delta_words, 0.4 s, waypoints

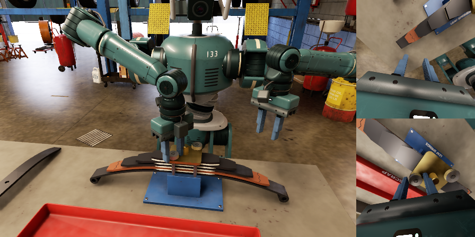R -14 379 532, 0 100 0, 77 0 64, 39. L 255 325 565, 0 100 0, -58 0 81, 39. Base. Camera 540, 0 45 89, 100 0 0

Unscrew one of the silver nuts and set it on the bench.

R right 0 tipaway 0 close 21 L right 0 B500500500
